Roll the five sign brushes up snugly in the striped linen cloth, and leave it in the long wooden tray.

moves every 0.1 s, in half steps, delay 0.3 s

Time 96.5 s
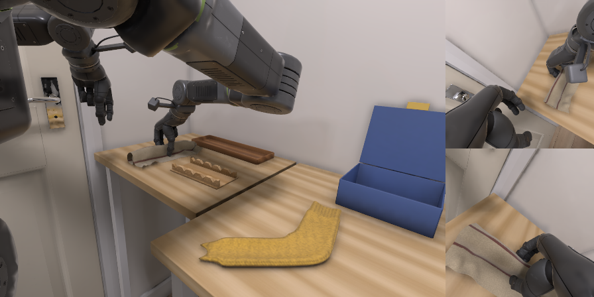C518 R456565443500600500429500570020t515528624i524563626m507563625r490543556l478542551e522506366 L426531406500600500525500403038t515479624i524426626m506427626r490460566l478461559e354486367

R500498496t501504499i500497499m500499500r500499501l501500501
R499496497r500499503l501499502
R499494497r500499504l501499503
R499492497r500499503
R498490496l500499502
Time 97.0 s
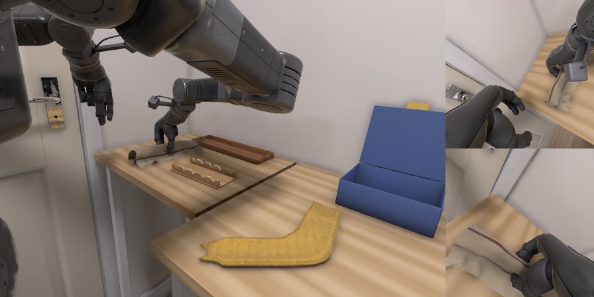C518 R456564442500600500429500570013t515532623i524559625m507559624r490543556l478542551e522506366 L426532406500600500525500403038t515479624i524426626m506427626r490460566l478461559e354486367

R498490496t500506499m500497499
R499490497t500507499i499496500m500496499
R498492499t500508498i499495499l500500499
R498494499t501510497i499494498m499494498r500500499
Rt501512497i499493498m499493498l500501499
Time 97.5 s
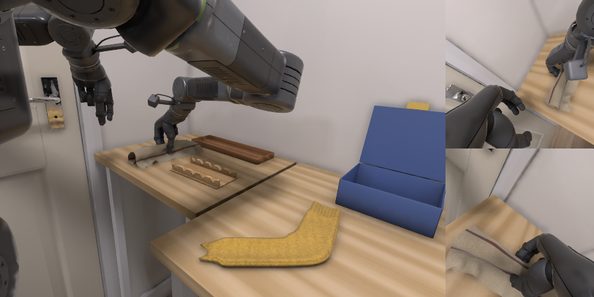C518 R456563442500600500429500570014t515531624i524559625m506560625r490541560l478540555e522505366 L426532406500600500525500403038t515479624i524426626m506427626r490460566l478461559e354486367

Rt501510498i499494499m499494498r499501498
Rt500507498i499496499m500496498r500501499
Rt501509498i499495499m500495498
Rt501510497i499494498m500494498
Rt501512497i499493498m500494498
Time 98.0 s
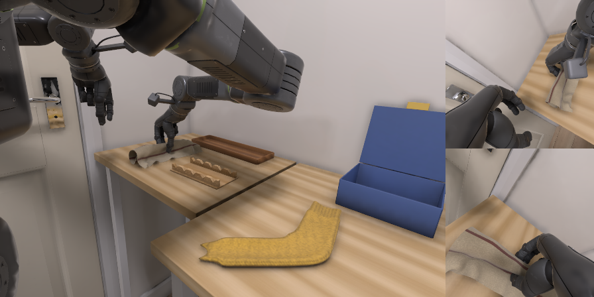C518 R456563442500600500429500570011t515532624i524558625m506559625r490542559l478541554e522505366 L426531406500600500525500403038t515479624i524426626m506427626r490460566l478461559e354486367

Rt501513496m500493497l501500499
Rt501510498i499494498m500495498
Rt500508498i499495498m499496498r499500501l501500500
Rl500500501
Ri499495499r500499502l500499502
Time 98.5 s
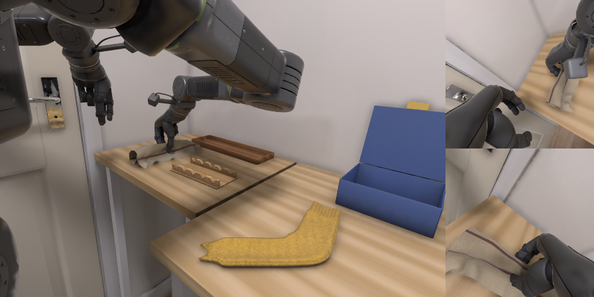C518 R456563442500600500429500571012t515532624i524558626m507558625r490542558l478541553e522505366 L426532406500600500525500403038t515479624i524426626m506427626r490460566l478461559e354486367

hold
hold
hold
hold
hold
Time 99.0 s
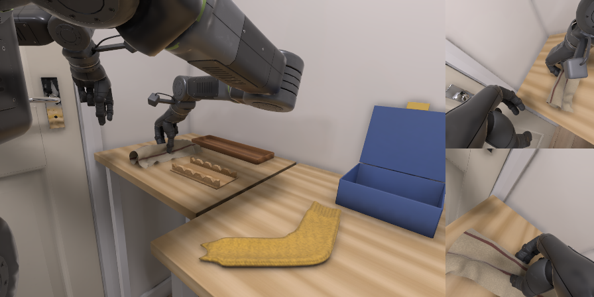C518 R456563442500600500429500571012t515531624i524558626m506558625r490541560l479540555e522505366 L426532406500600500525500403038t515479624i524426626m506427626r490460566l478461559e354486367

hold
hold
hold
hold
hold
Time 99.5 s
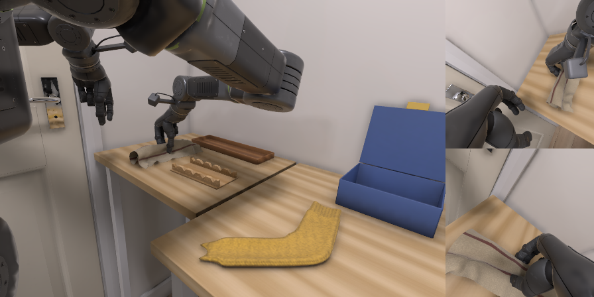C518 R456563442500600500429500571012t515531624i524558626m506558625r490541561l479540555e522505366 L426532406500600500525500403038t515479624i524426626m506427626r490460566l478461559e354486367

hold
hold
hold
hold
hold
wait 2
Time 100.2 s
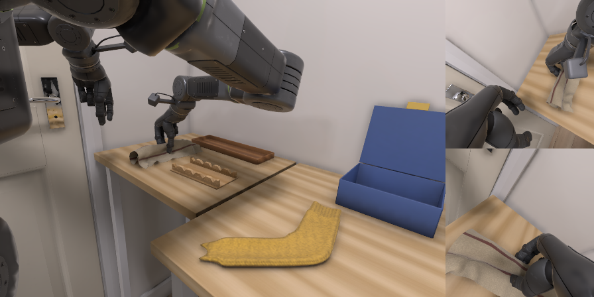C518 R456563442500600500429500571012t515531624i524558626m506558625r490541561l479540555e522505366 L426532406500600500525500403038t515479624i524426626m506427626r490460566l478461559e354486367

hold
hold
hold
hold
hold
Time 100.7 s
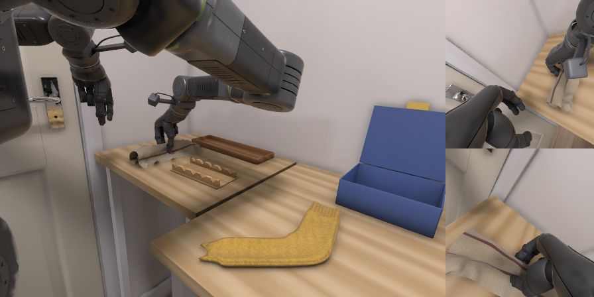C518 R456563442500600500429500571012t515531624i524558626m506558625r490541561l479540555e522505366 L426532406500600500525500403038t515479624i524426626m506427626r490460566l478461559e354486367

hold
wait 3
R499494497
R499490497
R498486499
R497484498m500495498
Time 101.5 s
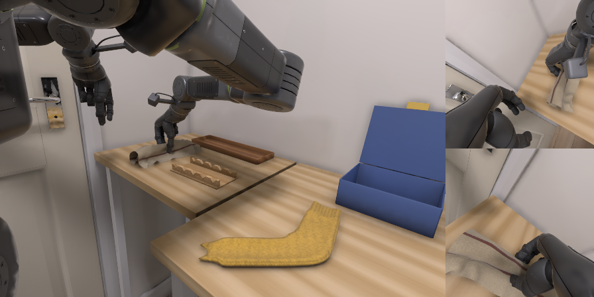C518 R456563442500600500429500571012t515531624i524558626m506558625r490541561l479540555e522505366 L426532406500600500525500403038t515479624i524426626m506427626r490460566l478461559e354486367

R497480498t501511497i499495498
R499476497t501512497i499494498m500494498r500500499
R499472497t501513497i499493498l500501499
R499468497t502514496i499493497m500493497r500501498
R497466498l500501499
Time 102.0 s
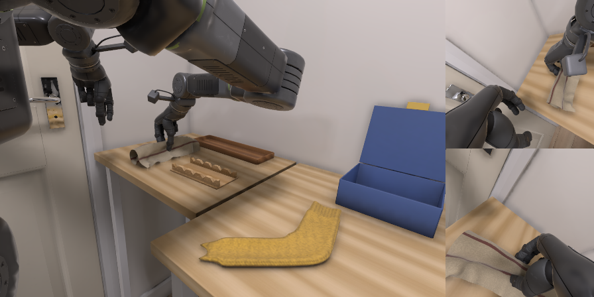C518 R456560442500600500429500571012t515531624i524557626m506558625r490541561l479540555e523504367 L426532406500600500525500403038t515479624i524426626m506427626r490460566l478461559e354486367

R498464499t502515495i499492497m500492497l500500499
R498468499t501514496
R499472497t501515496r500500499
R498484496t501516495i498492497l501501499
R499490497t502517494i498492497m499492496r499501498
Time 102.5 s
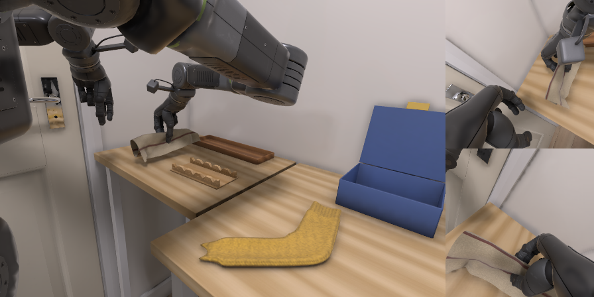C518 R456553442500600500429500570009t515532624i524556625m507557625r490542559l478541553e524502367 L426532406500600500525500403038t515479624i524426626m506427626r490460566l478461559e354486367

Rt502518494i497491497m499491496l500501499
Rl500500499
Rl500500499
Rr500500499
hold
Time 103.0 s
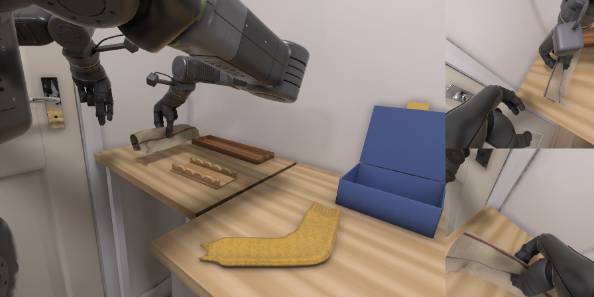C518 R456550442500600500429500570009t515533624i524556625m507557625r490543557l478542552e524501367 L426532406500600500525500403038t515479624i524426626m506427626r490460566l478461559e354486367

hold
hold
hold
hold
hold
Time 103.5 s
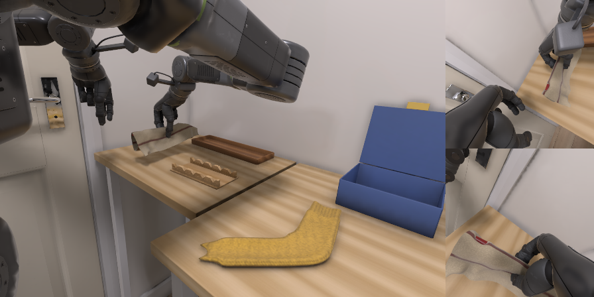C518 R456550442500600500429500570008t515534624i523557626m507557625r490543556l478542551e524501367 L426532406500600500525500403038t515479624i524426626m506427626r490460566l478461559e354486367

hold
hold
hold
hold
hold
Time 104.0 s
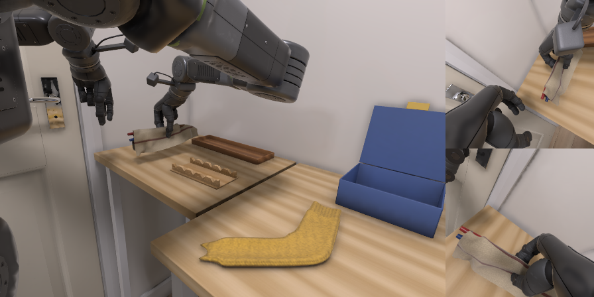C518 R456550442500600500429500571008t514533624i523557626m507556625r490543556l478542551e524501367 L426532406500600500525500403038t515479624i524426626m506427626r490460566l478461559e354486367

hold
hold
hold
Rt502518494
hold
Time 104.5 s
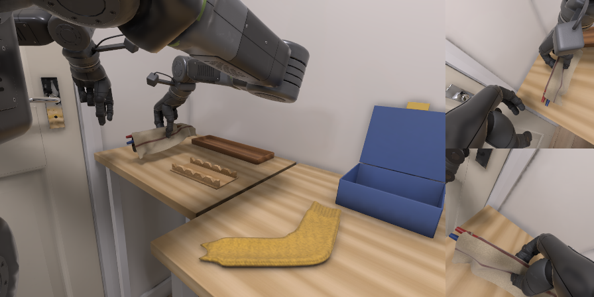C518 R456550442500600500429500571008t515533624i523556626m507556625r490543556l478542551e524501367 L426532406500600500525500403038t515479624i524426626m506427626r490460566l478461559e354486367

hold
hold
hold
hold
hold
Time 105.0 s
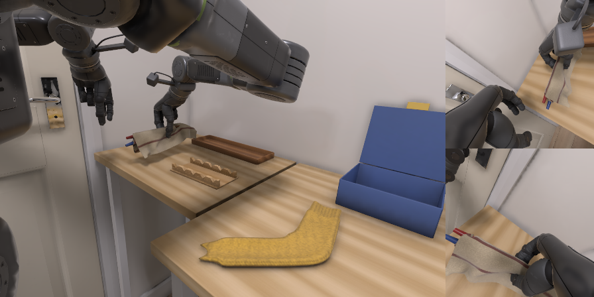C518 R456550442500600500429500570008t515533624i523556626m507556625r490543556l478542551e524501367 L426532406500600500525500403038t515479624i524426626m506427626r490460566l478461559e354486367

hold
hold
hold
hold
hold
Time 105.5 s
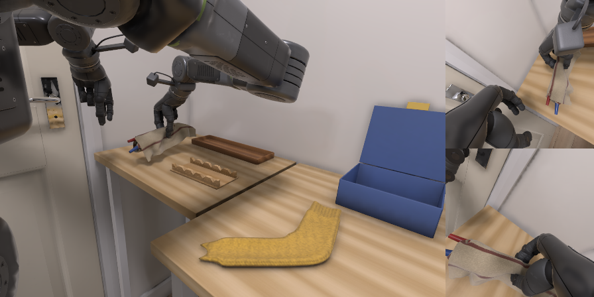C518 R456550442500600500429500570008t515533624i523556626m507556625r490543556l478542551e524501367 L426532406500600500525500403038t515479624i524426626m506427626r490460566l478461559e354486367

hold
hold
hold
hold
hold
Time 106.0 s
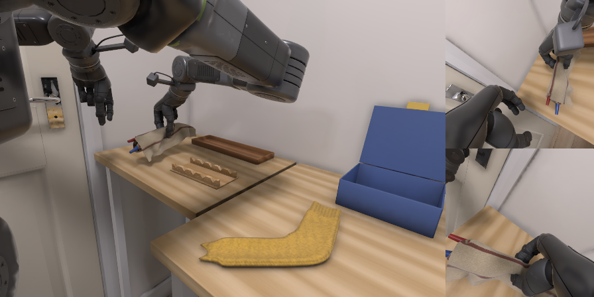C518 R456550442500600500429500570008t515533624i523556626m507556625r490543556l478542551e524501367 L426532406500600500525500403038t515479624i524426626m506427626r490460566l478461559e354486367

hold
hold
hold
hold
hold
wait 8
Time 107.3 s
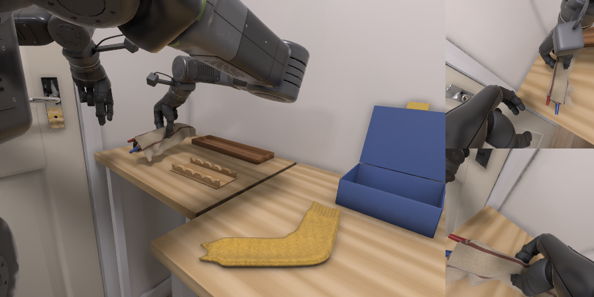C518 R456550442500600500429500570008t515533624i523556626m507556625r490543556l478542551e524501367 L426532406500600500525500403038t515479624i524426626m506427626r490460566l478461559e354486367

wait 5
Lt500502500i500498500
Lt500509502i500490502m500494501r500500503l501500501
Lt500520501i499478501m499483501r499500526l502504514
Lt500527499i498476499m498475500r496469553l499488540
Lt500524497i498479497m498478500r497440550l494456547
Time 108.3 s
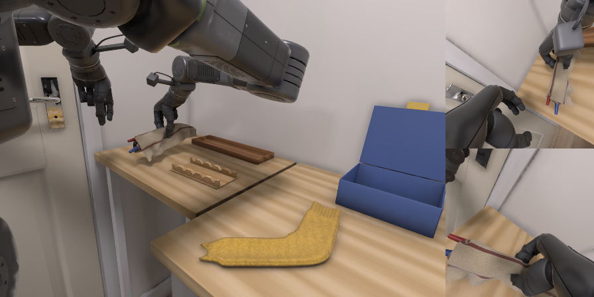C518 R456550442500600500429500570008t515533624i523556626m507556625r490543556l478542551e524501367 L426532406500600500525500403038t515480624i524426626m506427626r490460566l478461559e354486367

Li498488497m499483498r498441528l491434527
Lr501465505l492446503
Lm500495499r501485498l499476494
Lr500491499l501492496
hold
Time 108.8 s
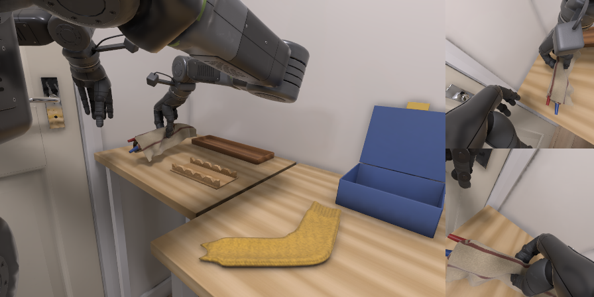C518 R456550442500600500429500570008t515533624i523556626m507556625r490543556l478542551e524501367 L426532406500600500525500403096t515510623i522396625m504399626r487410623l474423610e354486367

Rt502517495
Rt502515496i499492497m499493497 L500504493500504500500
Rt502513496 L499514487501510503500
Rm499494497 L496530476501520503500
Rt501512497i499493498 L497544467500530504500
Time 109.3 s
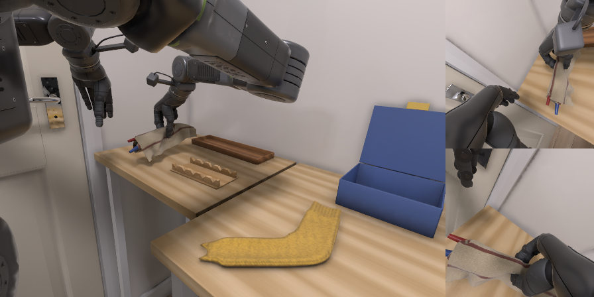C518 R456550442500600500429500570009t515533624i523556626m507556625r490543556l478542551e524501367 L426532406500600500525500403096t515512623i521394624m504394625r487393622l472396602e354486367

Rm499494498 L498554461500538504500
Rt501511497m499495498 L500560460500542504500
Ri499494498 L503562462500542504500
L508562465501542506500e485520493
L511560471501540506500e492516495
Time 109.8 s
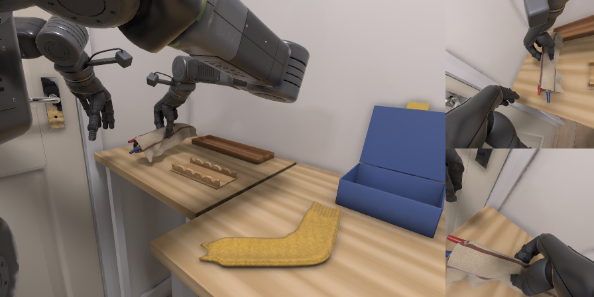C518 R456550442500600500429500570009t514533625i524556626m506556625r490543556l478542551e524501367 L426540400497600500506500400096t515512623i521394624m504394625r487393622l472396602e350489366

L513556475501538506500
L510546480501530503500
L507532485502522501500
L503516492500512500500
hold
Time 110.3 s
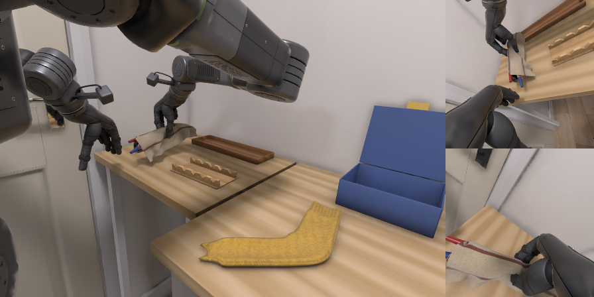C518 R456550442500600500429500570009t514532625i524556626m506556626r490543556l478542551e524501367 L428555393492600502472500404096t515512623i521394624m504394625r487393622l472396602e346495364

hold
hold
hold
hold
L500496500
L502496504
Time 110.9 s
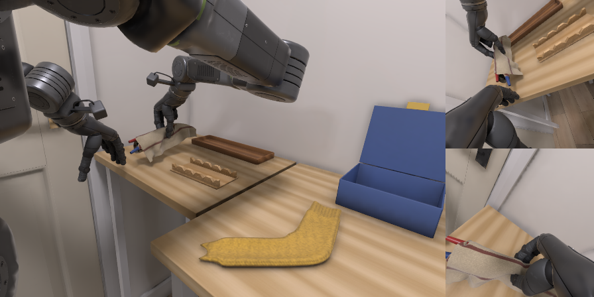C518 R456550442500600500429500570009t514532625i524556626m506556626r490543556l478542551e524501367 L429560391492600503462499407096t515512623i521394624m504394625r487393622l472396602e345497364

L506494506
L507494507
L506494509
L506496509
L506496509
L506496509
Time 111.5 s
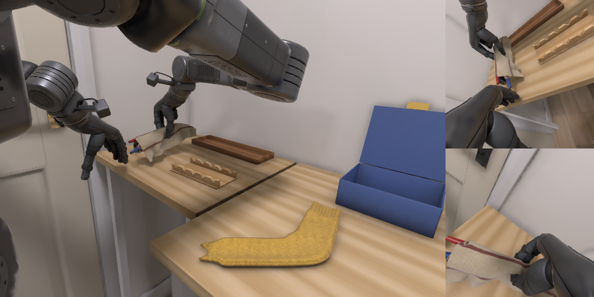C518 R456550442500600500429500570009t514532625i524556626m506556626r490543556l478542551e524501367 L430559393492600503462499407096t515512623i521394624m504394625r487393622l472396602e346497364

L505494508
L505494508
L505494508
L506496509
L506496509
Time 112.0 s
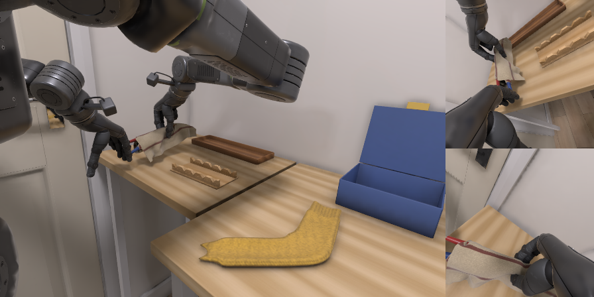C518 R456550442500600500429500570009t514532625i524556626m506556626r490543556l478542551e524501367 L432559395492600503462499407096t515512623i521394624m504394625r487393622l472396602e348496364

L506496509
L506494509
L506494509i500498499
R498496496 L496498495
Lm502497499
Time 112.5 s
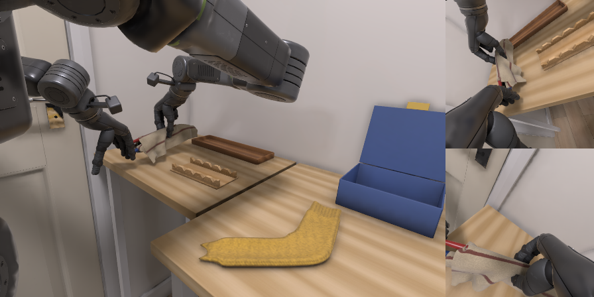C518 R456550443500600500429500571009t512532624i524556626m506557626r490543556l478542551e524501367 L434558398492600503463499407096t515512623i521395624m503396626r487393622l472396602e350496365

Li499499500m502497499
Lm502498499
hold
Li498501500
Li498501500
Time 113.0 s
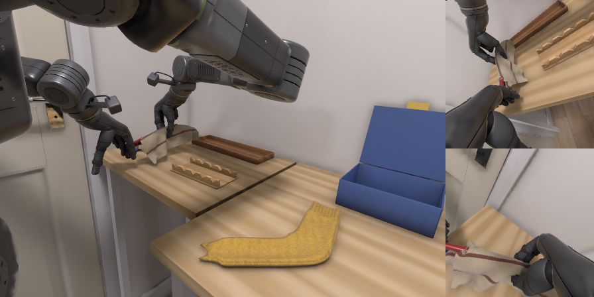C518 R456550443500600500429500570010t512532624i524556626m506557626r490543556l478542551e524501367 L434558398492600503463500407096t515512623i522393624m503394625r487393622l472396602e350496365

Li498502500m502499500
Li498502500
Li498503500
Li498505501
Li498506502m502500500
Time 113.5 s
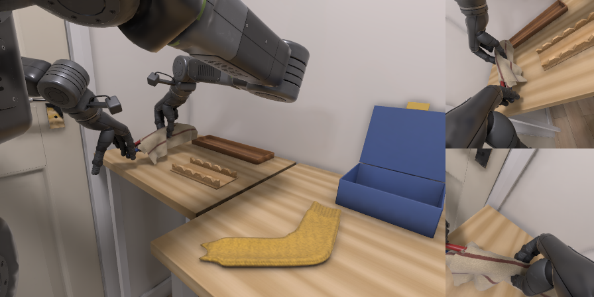C518 R456550443500600500429500570009t513532625i524556626m506557626r490543556l478542551e524501367 L434558398492600503463499407096t515512623i521395624m504393625r487393622l472396602e350496365

Li498507502
Li498506502m502501501
Li498505501
Li499503501
Li499500500
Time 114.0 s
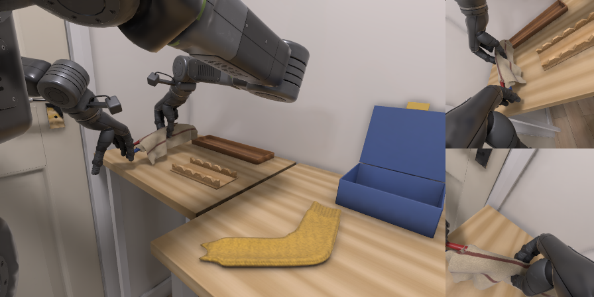C518 R456550443500600500429500570009t513532625i524556626m506557626r490543556l478542551e524501367 L434558398492600503463500407096t515512623i520403626m504393625r487393622l472396602e350496365

Li500496499
Li500495499
hold
Li500494498
Lm500501499
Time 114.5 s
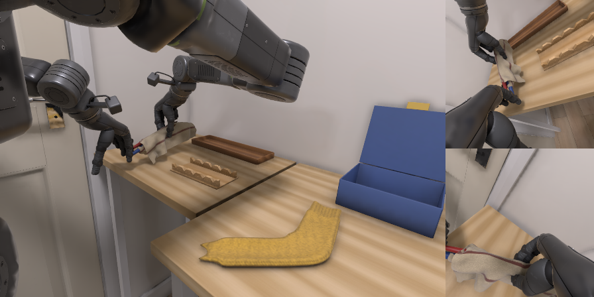C518 R456550443500600500429500570009t513532624i524556626m506556625r490543556l478542551e524501367 L434558398492600503463499407096t515512623i520406627m505393626r487393622l472396602e350496365

hold
Li501496499
Li501496500m499500500
Li501496500
Li501495499
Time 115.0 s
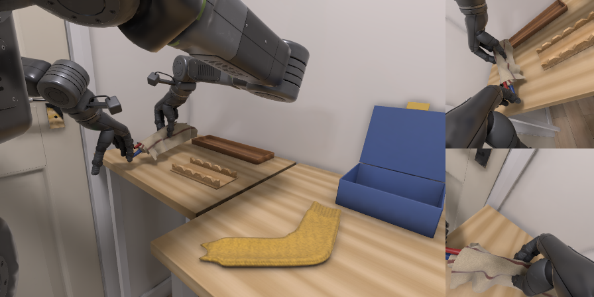C518 R456550443500600500429500570009t512533624i524556626m506557626r490543556l478542551e524501367 L433558398492600503463499407096t515512623i520404626m505394625r487393622l472396602e350496365

Li500495498
Li500496499
hold
hold
hold
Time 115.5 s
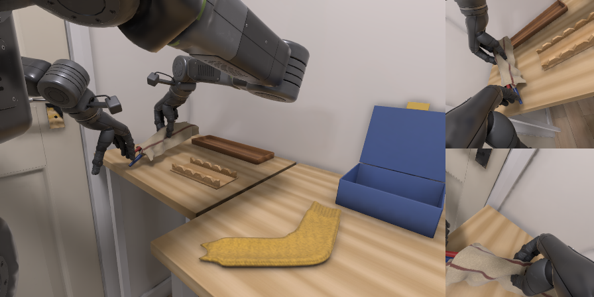C518 R456550442500600500429500570009t514533624i525557626m506556625r490543556l478542551e524501367 L434558398492600503462500407096t515512623i521396624m504394625r487393622l472396602e350496365

hold
hold
hold
hold
hold
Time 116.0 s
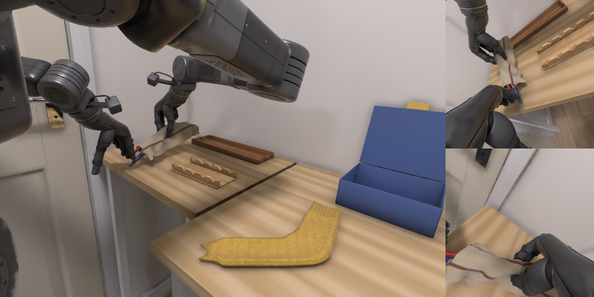C518 R456550443500600500429500570009t514533624i525557626m506556625r490543556l478542551e524501367 L434558398492600503462499407096t515512623i521394624m504394625r487393622l472396602e350496365

hold
hold
hold
hold
hold
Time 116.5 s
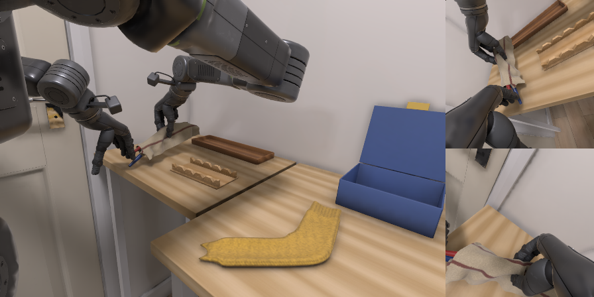C518 R456550443500600500429500571009t514533624i525557626m506556625r490543556l478542551e524501367 L434558398492600503462499407096t515512623i521394624m504394625r487393622l472396602e350496365

hold
hold
hold
hold
hold
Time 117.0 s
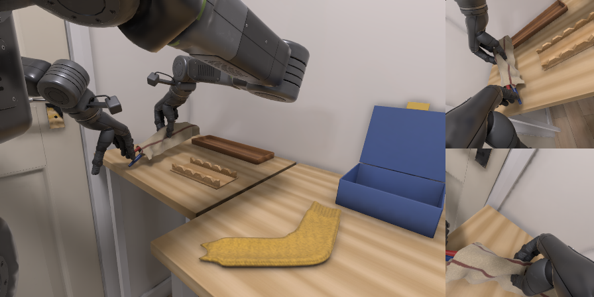C518 R456550443500600500429500571009t514533624i525557626m506556625r490543556l478542551e524501367 L434558398492600503462499407096t515512623i521394624m504394625r487393622l472396602e350496365

hold
hold
hold
hold
hold
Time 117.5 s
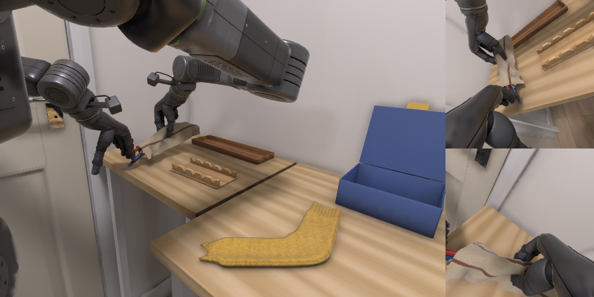C518 R456550443500600500429500571009t514533624i525557626m506556625r490543556l478542551e524501367 L434558398492600503462499407096t515512623i521394624m504394625r487393622l472396602e350496365

hold
hold
hold
R498504499 L498492499
R498512499 L498486499
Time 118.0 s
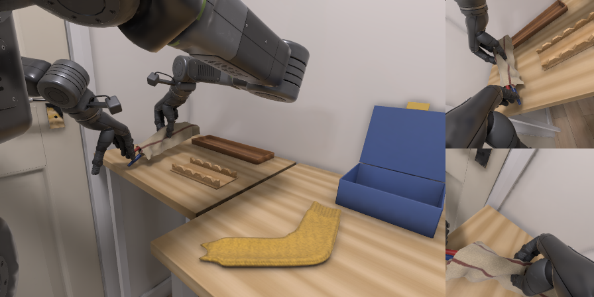C518 R456550443500600500429500571009t514533624i525557626m506555625r490543556l478542551e524501367 L434558398492600503462499407096t515512623i521394624m504394625r487393622l472396602e350496365

R497520498 L498482496
R496524500 L494482494
R493528500 L489482488
R492530505 L483486482
R491528504 L480490476
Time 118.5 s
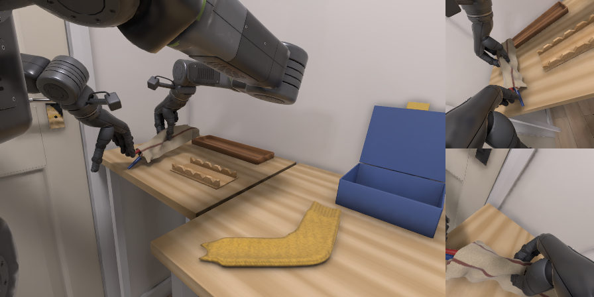C518 R456553443500600500429500571009t514533624i525557626m506555625r490543556l478542551e524502367 L433556398492600503462499407096t515512623i521394624m504394625r487393622l472396602e349495365

R491524504 L477496473
R493520503 L477500473
R493516503 L477504473
R493514503 L481506478
R494510501t501509498 L485506483
